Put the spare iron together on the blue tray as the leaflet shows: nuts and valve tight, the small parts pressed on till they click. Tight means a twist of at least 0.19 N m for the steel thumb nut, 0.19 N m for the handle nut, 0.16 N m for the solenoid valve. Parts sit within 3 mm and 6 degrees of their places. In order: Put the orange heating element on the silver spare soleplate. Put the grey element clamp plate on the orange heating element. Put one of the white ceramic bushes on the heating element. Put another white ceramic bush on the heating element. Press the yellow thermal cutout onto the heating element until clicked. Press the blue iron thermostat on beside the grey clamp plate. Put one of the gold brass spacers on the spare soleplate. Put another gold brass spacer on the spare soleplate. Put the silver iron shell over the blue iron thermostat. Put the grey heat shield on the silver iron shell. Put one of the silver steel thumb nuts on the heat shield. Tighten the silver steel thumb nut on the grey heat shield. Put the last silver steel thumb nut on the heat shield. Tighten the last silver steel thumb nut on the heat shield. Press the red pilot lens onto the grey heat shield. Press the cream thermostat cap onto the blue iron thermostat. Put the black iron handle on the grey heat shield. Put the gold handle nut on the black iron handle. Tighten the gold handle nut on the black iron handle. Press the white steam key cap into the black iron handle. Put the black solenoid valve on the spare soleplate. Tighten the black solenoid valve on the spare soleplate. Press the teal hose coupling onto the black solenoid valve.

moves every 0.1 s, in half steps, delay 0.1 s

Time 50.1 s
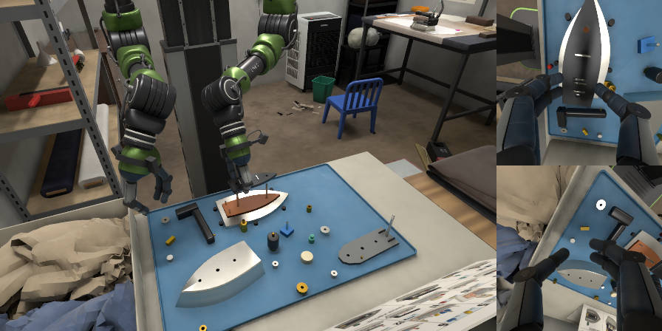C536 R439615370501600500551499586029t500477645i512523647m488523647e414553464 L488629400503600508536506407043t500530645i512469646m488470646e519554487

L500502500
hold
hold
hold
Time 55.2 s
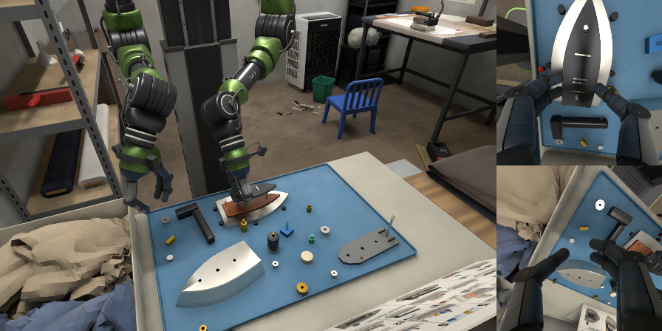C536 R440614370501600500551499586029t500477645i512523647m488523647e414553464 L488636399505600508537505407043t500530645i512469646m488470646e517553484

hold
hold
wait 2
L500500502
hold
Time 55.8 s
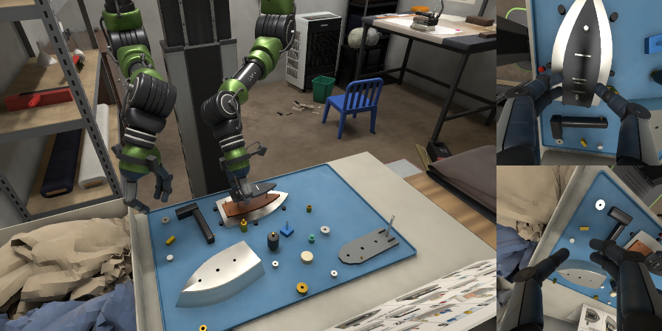C536 R439614370501600500551499586029t500477645i512523647m488523647e414553464 L488636399506600508537505407043t500530645i512469646m488470646e517553484

hold
L500500502
hold
hold
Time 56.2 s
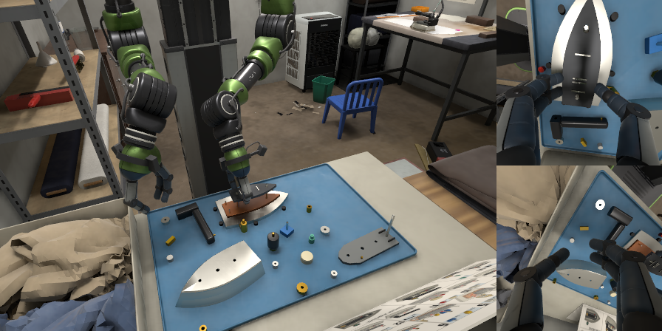C536 R440614370501600500551499586029t500477645i512523647m488523647e414553464 L488636399506600508537505407043t500530645i512469646m488470646e517553484

L500502502
hold
hold
L500502500i500522493
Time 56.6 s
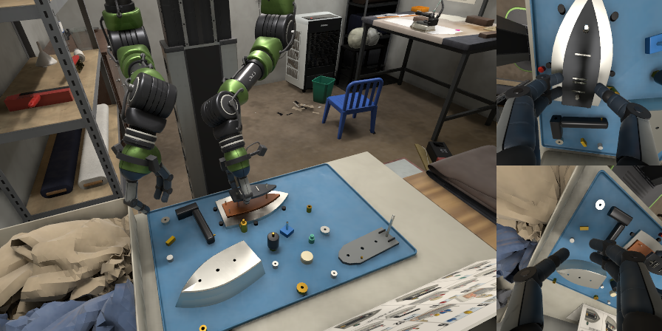C536 R440614370501600500551499586029t500477645i512523647m488523647e414553464 L488637399506600508537505407043t500530645i512469646m488470646e517553484

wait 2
L500498502
L500496502
L500496504
hold
L502498504
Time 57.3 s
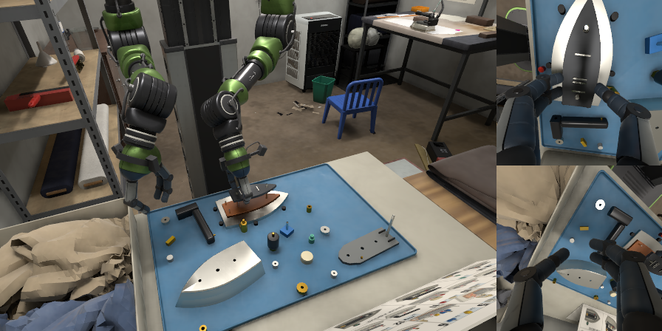C536 R440614370501600500551499586029t500477645i512523647m488523647e414553464 L488636399506600508537505407043t500530645i512470646m488470646e517553484

hold
L502500504
L500500502
hold
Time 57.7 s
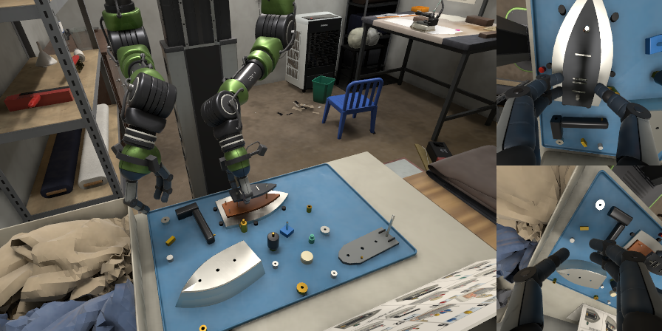C536 R439614370501600500551499586029t500477645i512523647m488523647e414553464 L488637399506600508537505407043t500530645i512470646m488470646e517553484

hold
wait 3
L498498502
L500500502
hold
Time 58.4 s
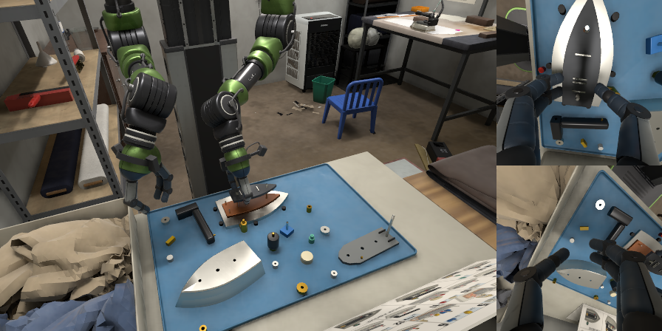C536 R440614370501600500551499586029t500477645i512523647m488523647e414553464 L488637399506600508537505407043t500530645i512470646m488470646e517553484

hold
hold
L500512502
L500524502
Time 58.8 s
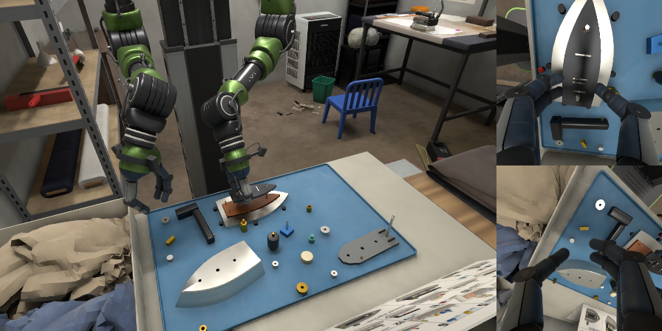C536 R440614370501600500551499586029t500477645i512523647m488523647e414553464 L488638399506600508537505407043t500530645i512470646m488470646e517553484

L500534502
L500532500
L500526500
L498518502
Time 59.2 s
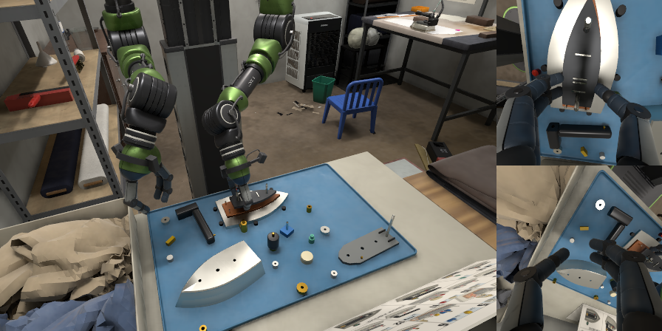C536 R440614370501600500551499586029t500477645i512523647m488523647e414553464 L488644399506600508537505407043t500530645i512470646m488470646e516553481

L500512502
L500506502
L500502502
R500500502
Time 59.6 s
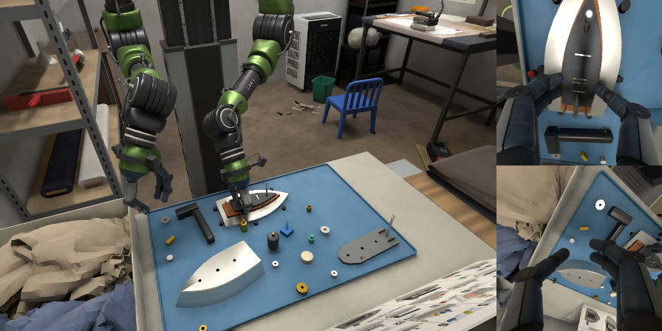C536 R439614370501600500551499586029t500477645i512523647m488523647e414553464 L488645399506600508537505407043t500530645i512470646m488470646e515553481

hold
hold
hold
L500498502
hold
hold
L500498502
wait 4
Lt500478494i500521494m500519495
Lt500489498i500510498m500509498
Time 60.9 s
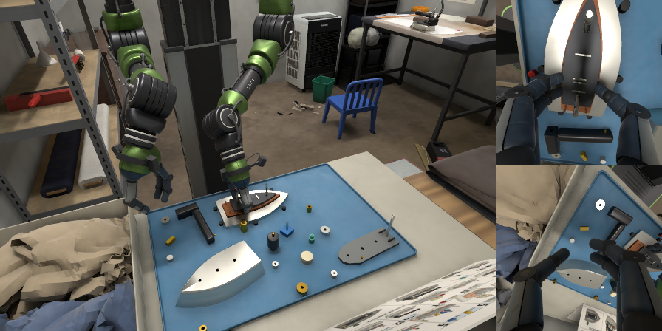C536 R439614370501600500551499586029t500477645i512523647m488523647e414553464 L488645399506600508537505407043t500530645i512470646m488470646e515553481

Lt500501500i500499500m500500501
Lt500501500i500498500m500498500
Lt500502500i500497500m500497500
Lt500502500i500497500
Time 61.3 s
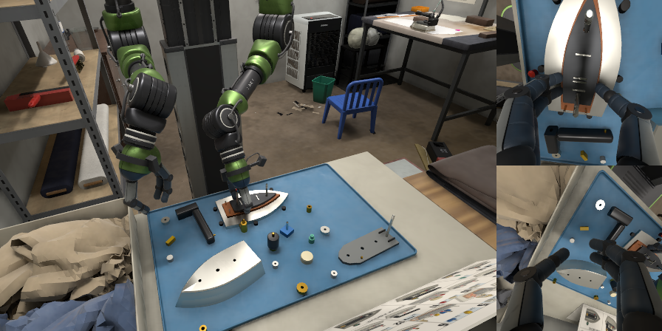C536 R439614370501600500551499586029t500477645i512523647m488523647e414553464 L488645399506600508537505407050t500534645i512466646m488467646e515553481

Li500498500m500498500
Li500499500
Lt500501500
R496482502500502500500 L502486502t500502500m500499500
R490458501500504500500 L506462505i500499500
R478424498498508500500 L514436495500498500500
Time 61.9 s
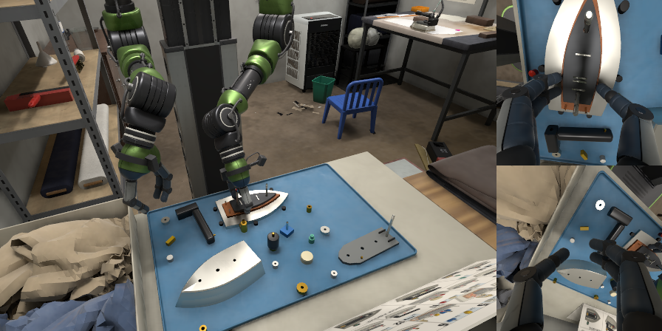C536 R438610370501600500552499585029t500477645i512523647m488523647e414553464 L488641399506600508537505407053t500535645i512466646m488466647e516553482

R466396497500512500500 L526414480500492500500
R460378494500514500500 L540412460498482502500
R461372492500514500500 L551426446498470502500
R459374492500514500500 L558442435498462502500
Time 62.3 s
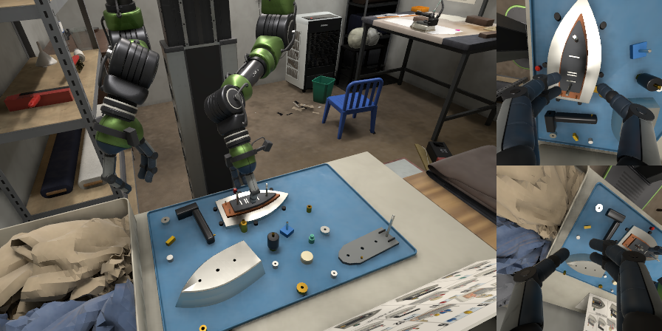C536 R432590369501600500559500581029t500476645i512523647m488523647e415553463 L495627392504600507548505412053t500536645i512465646m488466647e517553483

R456374494500514500500 L561450429498458502500
R456378496502514500500 L563454428498456500500
R460382496502512502500 L565458430496456500500
R468400499502510502500 L567458430496456500500
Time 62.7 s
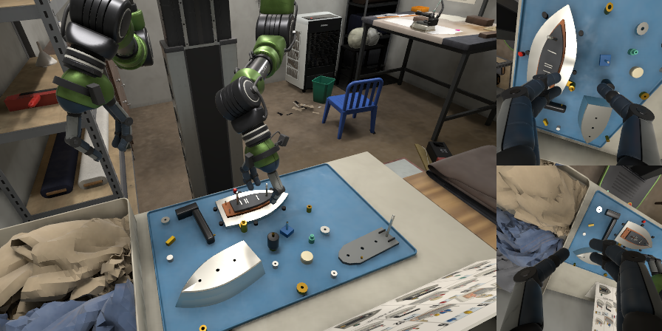C536 R425571367502600500565499576029t500476645i512523647m488523647e418554456 L505621381501600507567505426053t500536645i512465646m488466647e516552473

R476422500500508502500 L567458428496456500500
R486450501 L569454428496456502500
L569454430496456502500
L571452432496458502500
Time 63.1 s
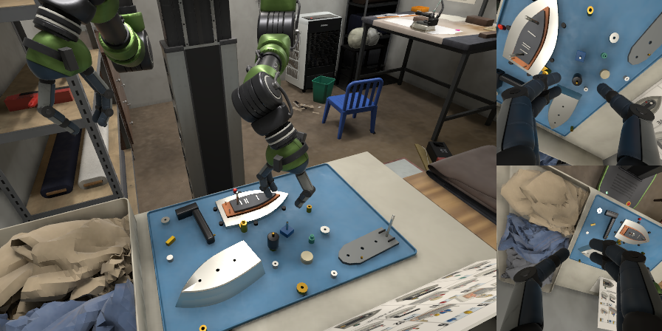C536 R422561367501600499567500574029t500476645i512523647m488523647e419554450 L517613368498600505584504446053t500536645i512465646m488466647e517548460

L571450430496458500500
L571450428496458500500
L569450426498456500500
L565452428498456502500
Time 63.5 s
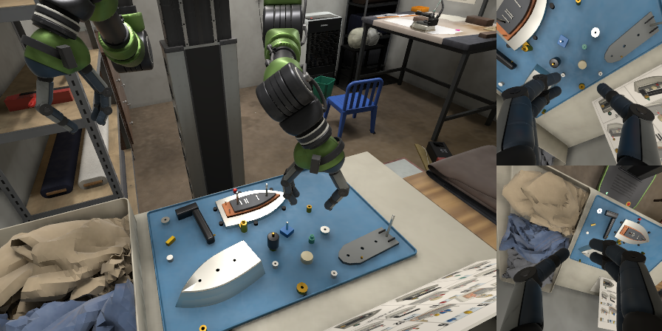C536 R422561367501600500567500574029t500476645i512523647m488523647e419554450 L531604353497600502596504473053t500536645i512465646m488466647e519541446

L563452431496458502500
L553460445496464502500
L542470460498472500500
L526482476498484500500
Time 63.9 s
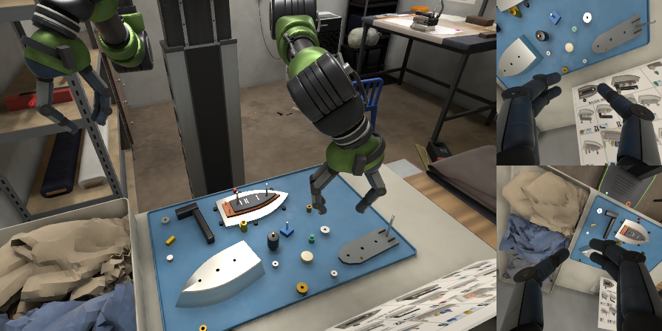C536 R422561367501600500567500574029t500476645i512523647m488523647e419554450 L540598343496600500600504494053t500536645i512465646m488466647e523532432

hold
hold
hold
hold
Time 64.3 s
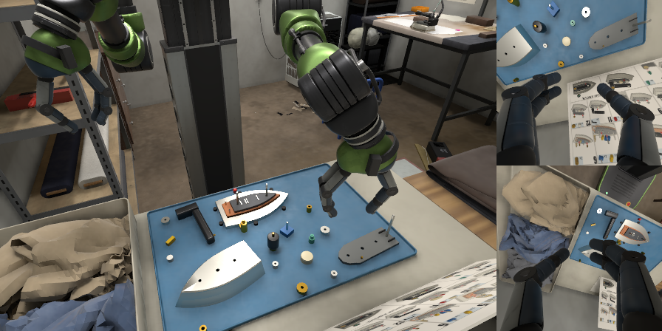C536 R422561367501600500567500574029t500476645i512523647m488523647e419554450 L541597342496600499600504495053t500536645i512465646m488466647e523530430

hold
R502502502 L500502502
R502510502e501512494 L500510502e501506494
R500522504e501526494 L500522502e501520494
R500536504e501540494 L500536502e500538496
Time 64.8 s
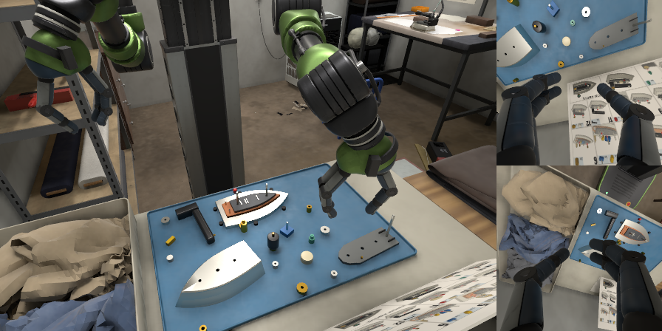C536 R422562367501600500567500574029t500476645i512523647m488523647e419555450 L541599342496600499600504495053t500536645i512465646m488466647e523532430

R500548502e500548496 L500548502e500544496
R502560502e500552502 L502560502e501546494
R502562502e500552502 L502562504e501546494
R500556504e500552500 L502556504e500546496
